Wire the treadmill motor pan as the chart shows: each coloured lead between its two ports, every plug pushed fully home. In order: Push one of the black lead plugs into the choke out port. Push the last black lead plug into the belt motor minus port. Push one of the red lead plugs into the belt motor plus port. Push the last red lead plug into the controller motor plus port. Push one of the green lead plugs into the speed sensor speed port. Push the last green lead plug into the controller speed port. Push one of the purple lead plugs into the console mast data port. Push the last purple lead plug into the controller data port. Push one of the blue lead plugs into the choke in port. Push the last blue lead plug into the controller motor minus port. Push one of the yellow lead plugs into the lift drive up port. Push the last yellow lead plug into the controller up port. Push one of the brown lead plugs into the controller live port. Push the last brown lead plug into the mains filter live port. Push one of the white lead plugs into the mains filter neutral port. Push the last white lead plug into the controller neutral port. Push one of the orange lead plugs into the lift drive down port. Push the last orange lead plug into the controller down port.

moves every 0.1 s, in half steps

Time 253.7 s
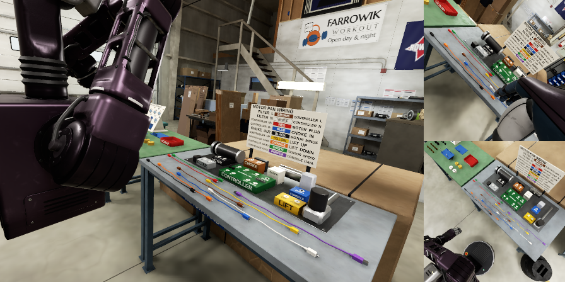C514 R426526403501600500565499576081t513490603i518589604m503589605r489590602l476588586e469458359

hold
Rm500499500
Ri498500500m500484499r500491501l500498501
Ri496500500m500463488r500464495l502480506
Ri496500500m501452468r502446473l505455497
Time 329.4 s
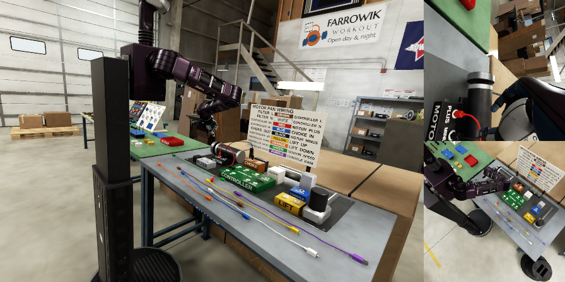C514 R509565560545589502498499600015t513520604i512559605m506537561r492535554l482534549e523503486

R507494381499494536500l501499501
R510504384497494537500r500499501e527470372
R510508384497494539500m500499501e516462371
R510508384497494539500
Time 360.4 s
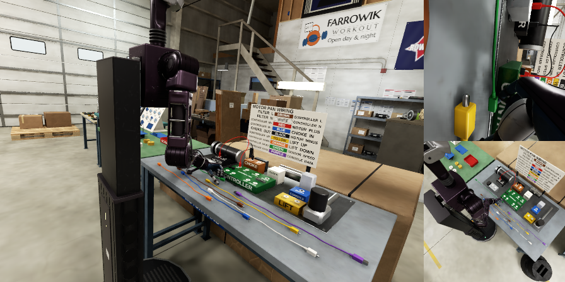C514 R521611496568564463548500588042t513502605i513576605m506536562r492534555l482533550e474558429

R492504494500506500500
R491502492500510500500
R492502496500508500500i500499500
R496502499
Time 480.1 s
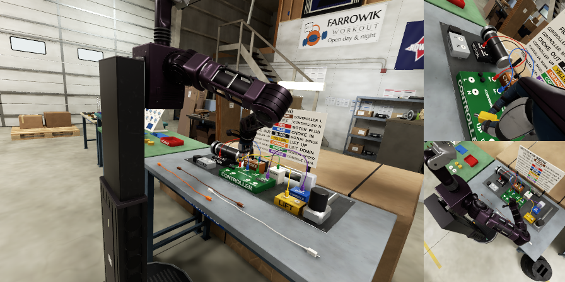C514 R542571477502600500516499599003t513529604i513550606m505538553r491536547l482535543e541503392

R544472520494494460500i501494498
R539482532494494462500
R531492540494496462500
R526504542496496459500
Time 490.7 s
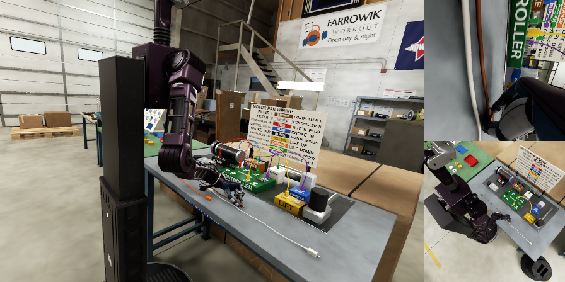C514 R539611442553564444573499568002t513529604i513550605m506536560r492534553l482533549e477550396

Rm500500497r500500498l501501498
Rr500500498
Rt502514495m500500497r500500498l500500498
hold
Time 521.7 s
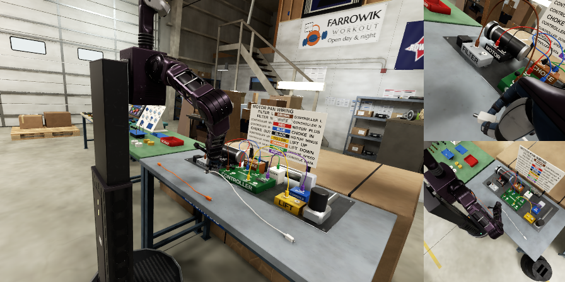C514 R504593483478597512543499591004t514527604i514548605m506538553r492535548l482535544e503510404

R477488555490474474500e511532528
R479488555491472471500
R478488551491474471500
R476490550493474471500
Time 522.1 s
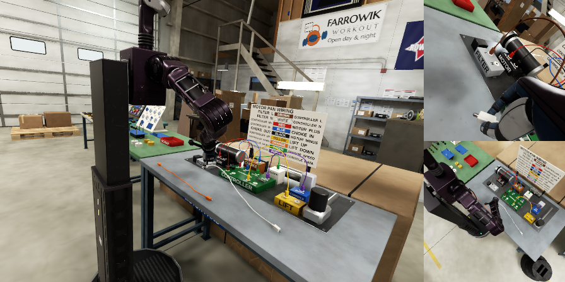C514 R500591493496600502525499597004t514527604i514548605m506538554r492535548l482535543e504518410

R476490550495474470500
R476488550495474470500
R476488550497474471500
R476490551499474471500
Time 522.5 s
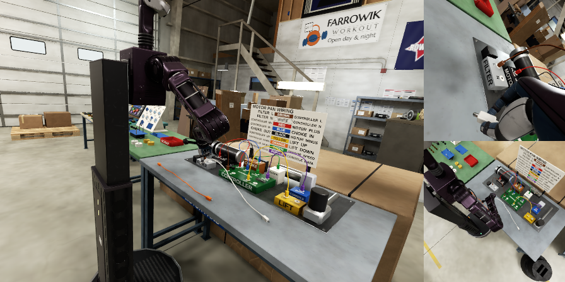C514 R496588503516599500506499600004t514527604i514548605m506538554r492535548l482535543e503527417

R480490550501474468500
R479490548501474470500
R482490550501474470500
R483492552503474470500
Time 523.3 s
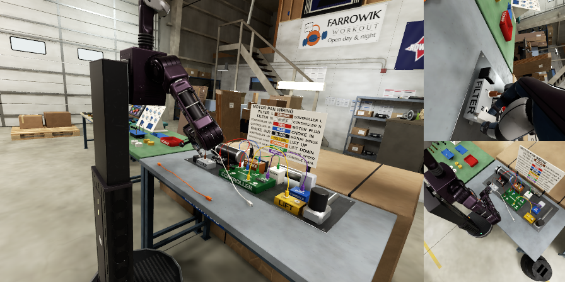C514 R492585523553583517470499595004t514527604i514548605m506538554r492535548l482535543e501539433

R505492551510472472500
R511496549513474473500
R522500550513476475500
R535502552512478479500i500495499m500499501r499501501l500500501
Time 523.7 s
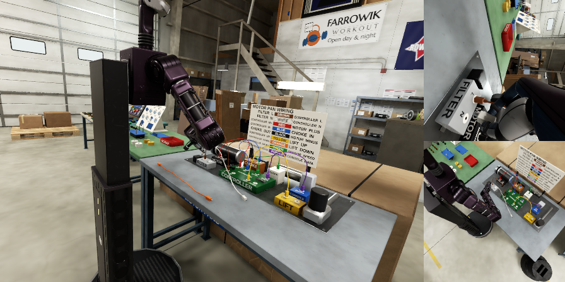C514 R495583534563570534453499588004t514527605i514548605m506538554r492535548l482535543e502540438

R547510557508486487500t500508497i500494498
R556520564e523492554
R545534555t500508497i501491497m500500499r500500499e514500550
R522546531t500509497i502489496l500500499e494510529
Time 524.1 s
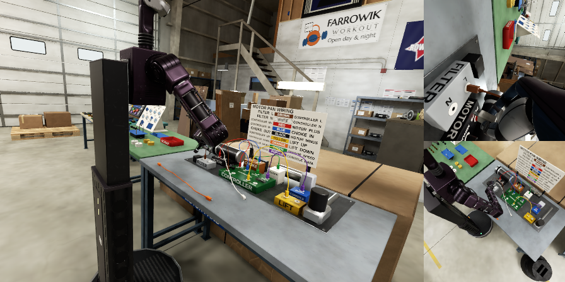C514 R505587546565564541447499585003t514528604i513549605m506537555r491536549l482535544e506539447

R502542508t500511497i502488496m500501498e483516507
R497522497500498500500t500512496i502487495r500501499e487508500
R497506497t500508498i501492497e497502497
Rt500506498i501494498
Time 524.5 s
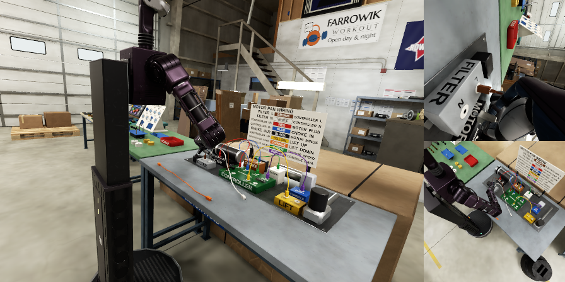C514 R505593547564565541447499585003t514527604i513548605m506538553r491536547l481535543e504541448

Rm500500501l501500500
Rr500499501
Rl501500501
Rt500508498i501492497
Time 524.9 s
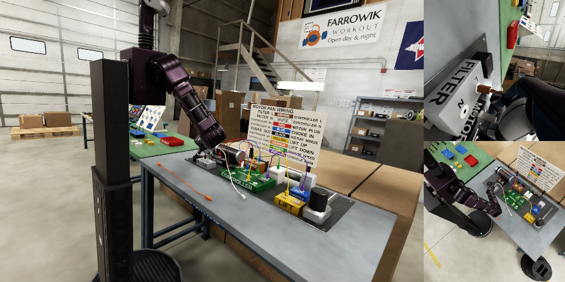C514 R506593547564565541447499585004t514527604i513549605m506538554r491535548l482535544e504541448

Rt500509498i501491497r500501499l500500499
Rm500500499
hold
hold
hold
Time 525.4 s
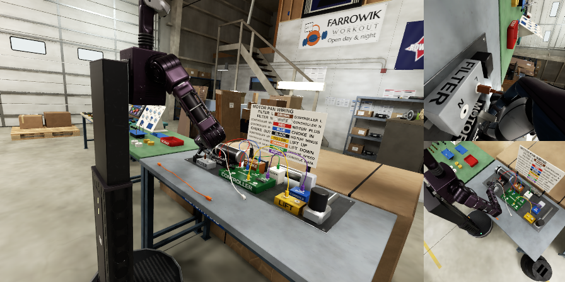C514 R506593547564565541447499585003t514528604i513549605m506538553r492536547l482535543e504541448

R498504501506500494500
R498508501515500487500
R496512499519500481500t500509497i502490497
R496512499517500482500t500508497i502491497
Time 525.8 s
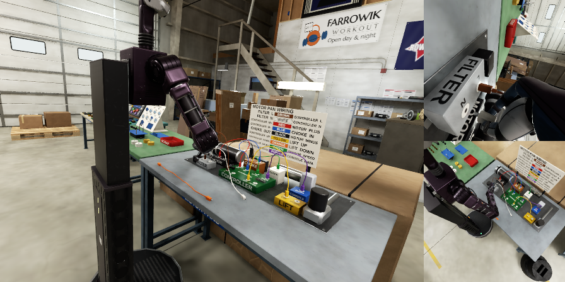C514 R506594547569555547446496584003t514528604i513549606m506538553r492536547l482535543e497546446

R497516499511500488500t500509497i502490497
R500516500t500508498i501491497
R501512502
R501510502
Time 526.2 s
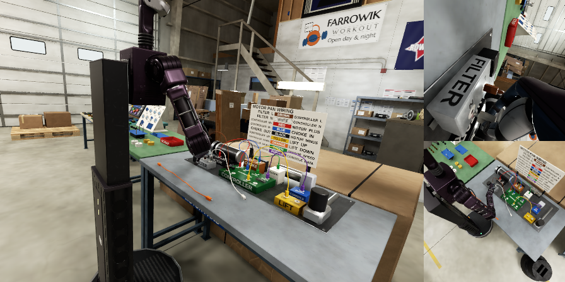C514 R506597547571550549446495584004t514527604i513548606m506538553r492536547l482535543e491549445

R498510501t500509497
R498510501
hold
Rt501510497i502489496
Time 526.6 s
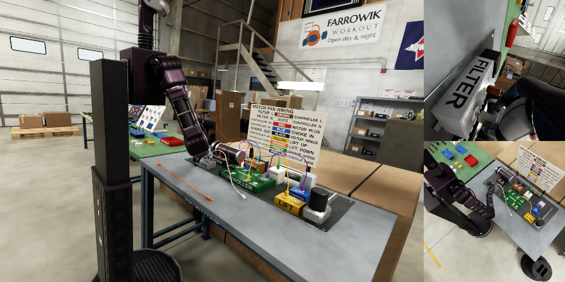C514 R506598547571550549446495584003t513528604i513549606m506538553r492536547l482535543e489550445

Rt502512496i503486495
Rt502514495i503484494
Rt502516494i503483492
Rt502518493i502480491
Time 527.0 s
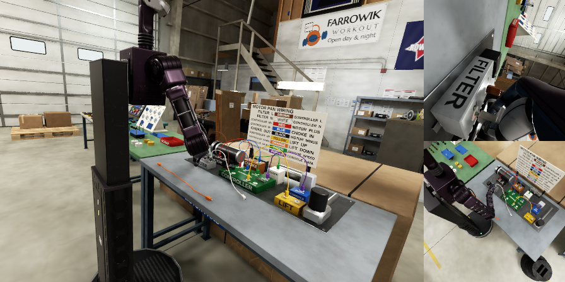C514 R506598547571550549446494584002t513529604i515549606m506538553r492536547l482535543e489550445

Rt503518493
hold
Ri501479490
hold
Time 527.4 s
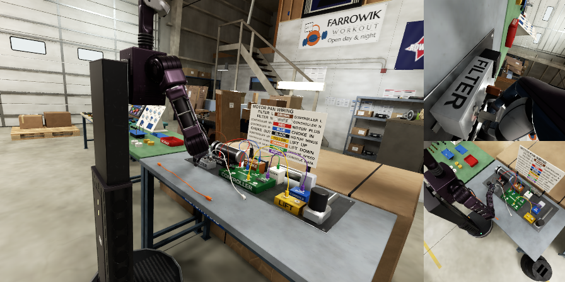C514 R506598547571550549446494584002t513529603i515549606m506538553r492536547l482535543e489550445

R500504500t503519492i502478489
R500506500t503520492i503477489
R498510501t504521492
R497512499
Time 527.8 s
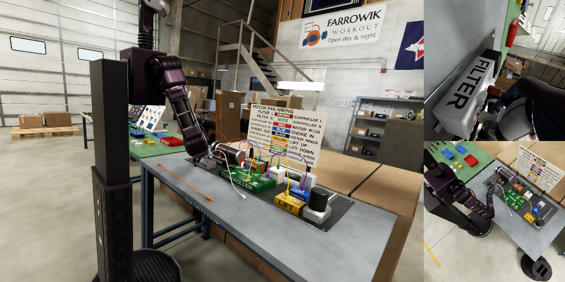C514 R506598547571550549446494584002t513529604i514548605m506538553r492536547l482535543e488550445

R497514499
R499514498
R501516497
R502518499
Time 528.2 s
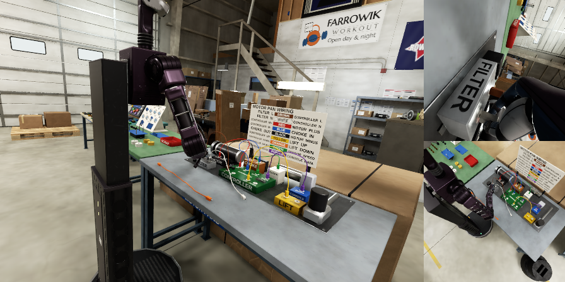C514 R505600546571550549446494584002t512529604i513549606m506538553r492536547l482535543e487551445

R502518499
hold
hold
Rt508520492
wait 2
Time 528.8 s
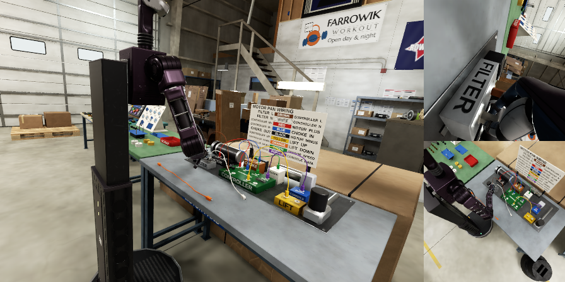C514 R505600546571550550446494584001t511530604i513549606m506538553r492536547l482535543e486552445

R503508501493500498500t504510497i502488496
R499504498490500495500t499500500i500499500
R489494491491500497500t500498500i500502500
R476480482t500496500i500503500
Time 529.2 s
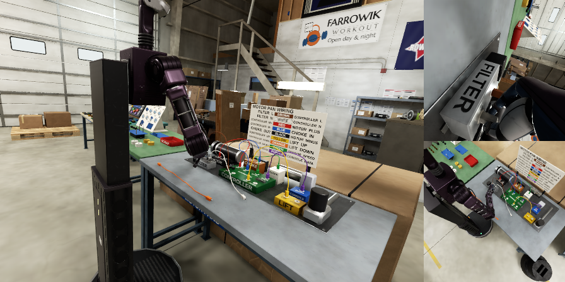C514 R504600545572551547446499584005t511528604i513553606m506538553r492536547l482535543e489550445

R461460468497506499500t501491500i500508499m500500502r500500501l500500501
R451446457500512500500t501493501m500500503r500500503l500499504
R452448452498522501500i500505499m500500504r500499504e479500458
R460456452499534503500m500500505r500498506l501498504e463508468
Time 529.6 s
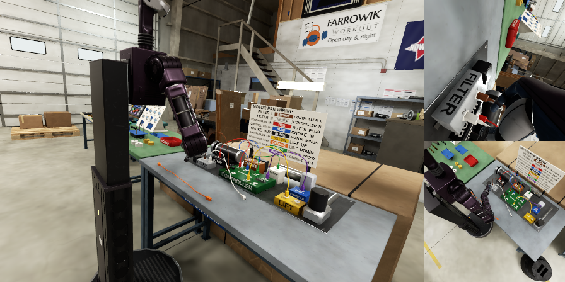C514 R495590536577551538455500589015t512521604i513559605m506538556r492536550l482534546e488549437

R478466448499540503500t501499500m499500505e453510469
R495472443499542503500m499499504l501499502
R515482441499542503500m500499503r500500502
R528492441499542503500m500499502l500500501
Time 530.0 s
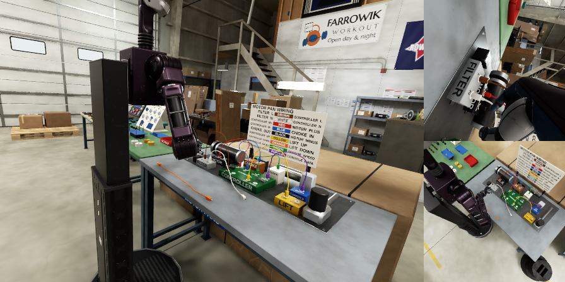C514 R496585523583554515482500598015t513520604i513559605m505537561r492534554l482532549e479550431

R537500442499542503500r500500501l500500501
R542504447499542503500m500500501l500500501
R547506450501542502500
R549508449501542504500
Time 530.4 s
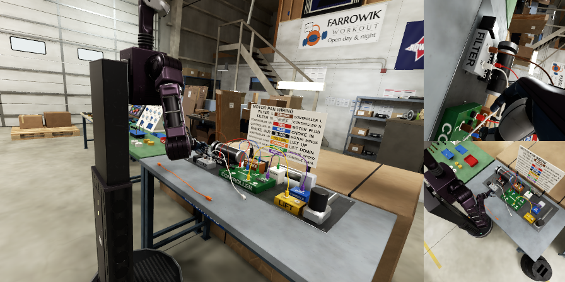C514 R504586511582556491511499599015t513520604i513559605m505536562r492534555l482532549e474550427

R549508449501542504500
R547508450499542504500e468506499
R546508452501542502500e449512503
R545508450501542502500e438514509
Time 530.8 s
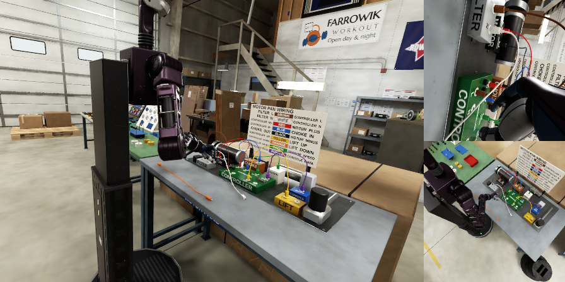C514 R514587500575559468540499592015t513520604i513559605m505536562r492534555l482532550e468551426

R545506450501540502500e438516517
R546506452501540502500e441516525
R548506452501540502500e446516536
R552506450501542504500e462514539
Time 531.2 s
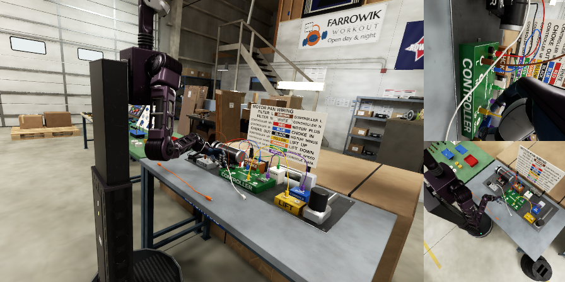C514 R523589488562560449564500577015t513520604i513559605m505536562r492534555l482532550e456554431

R551506448503542503500e479512540
R551506448503542501500e497512537
R551506448503540501500e505510536
R551506448503540501500e510510539
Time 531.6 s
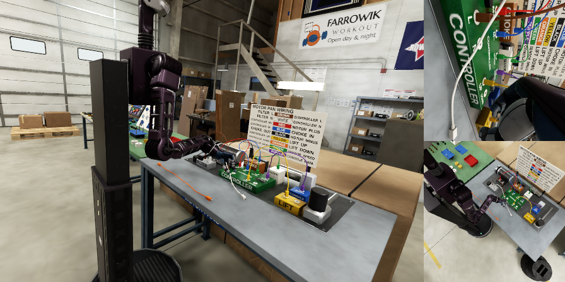C514 R533590477543563435583500556015t513520604i513559605m505536562r492534555l482532550e454556438

R549504449503540501500
R543502455503536501500
R528500475500522500500
R510500491500508500500
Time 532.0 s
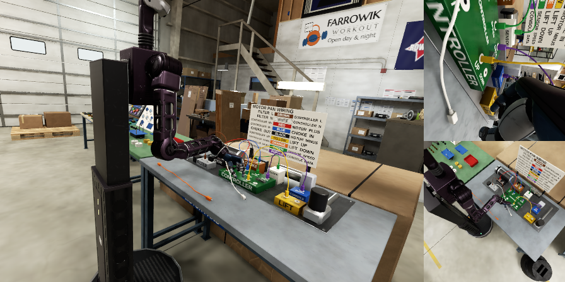C514 R540591469529564429593500537015t513520604i513559605m505536562r492534555l482532550e458558444

hold
hold
hold
R508524491500502500500
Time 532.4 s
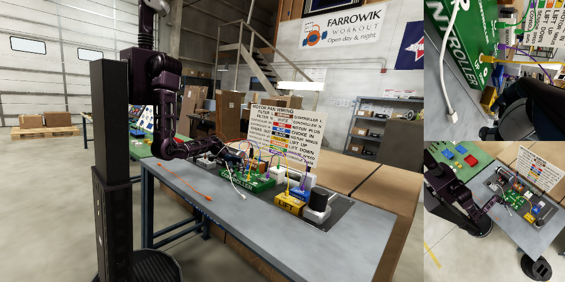C514 R540591468529564429593500537015t513520604i513559605m505536562r492534555l482532550e458558444

R516548478500504500500
R521566468500506500500
R521568468502504499500
R515560474502504499500
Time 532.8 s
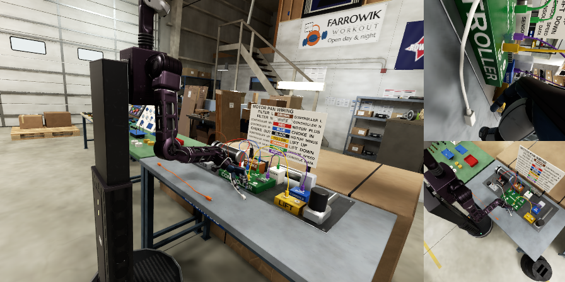C514 R544604462526564428594500534015t513520604i513559605m505536562r492534555l482532550e461557444

R509548482
R503534491
R503522495
R501512497
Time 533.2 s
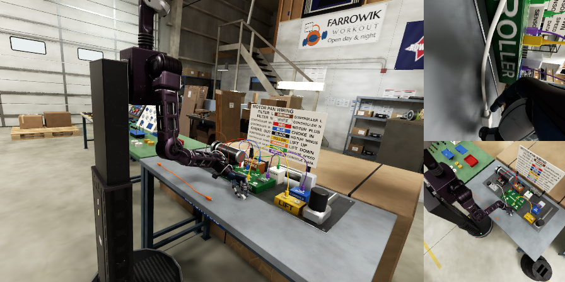C514 R545611460526565428594500533015t513520604i513559605m505536562r492534555l482532550e463557444

hold
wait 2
Rt500505500i499497500
hold
Ri500496500
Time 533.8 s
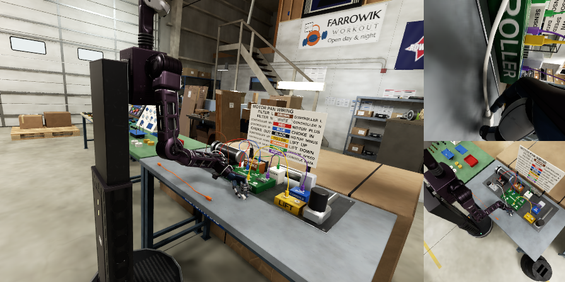C514 R545611460526565428594499533011t513523604i512557605m505536562r492534555l482532550e463557444

Rt500504500i500496500
Rt500504500i500496500
Ri500496500
Rt500504500i501496500
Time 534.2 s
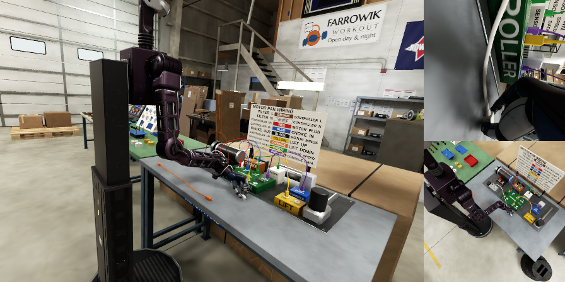C514 R545611459526565428594500533005t513527604i513553605m505536562r492534555l482532550e463557444

Rt500504500i501496500
Rt500501500i500499500
Rt500505498i500495498m500500499
Rt501511496i501489496m500500497r500500497l500501498
Rt501514495i502487495l501500498
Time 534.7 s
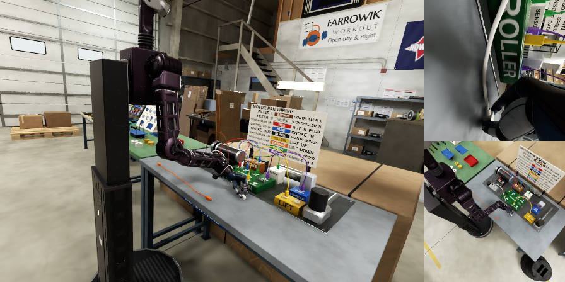C514 R545611459526565428594500533002t513529604i513551605m505537561r492534554l482533549e463557444

Rm500500497
Ri502487495m500500497r500500498l501500498
Rr500500498
Rm500500497r500500498l500500498
Ri502488496r500500498l500500498
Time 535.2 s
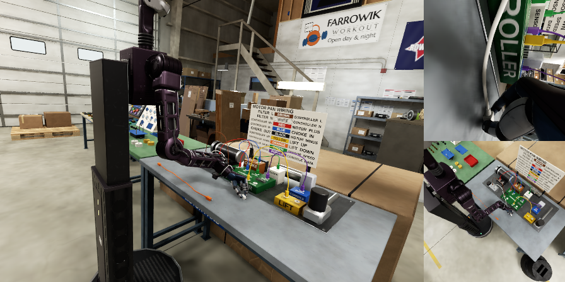C514 R545611459526565428594500533002t513530604i513550605m505537557r492534551l483533546e463557444

hold
Rm500500498r500500498l500501498
hold
hold
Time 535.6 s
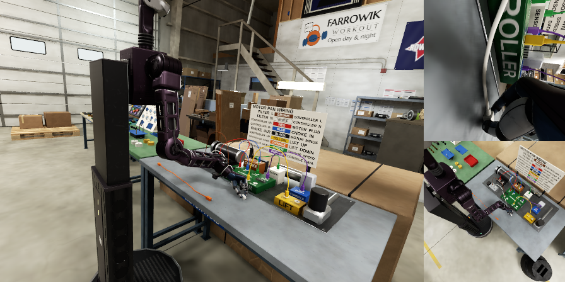C514 R545611460526565428594500533002t513530604i513550605m506537554r492534549l482534544e463557444

R499478503503500501500t502513495m500501498r500501499l500501499
R499460503508500504500
R499454503519502507500
R496460501530504509500
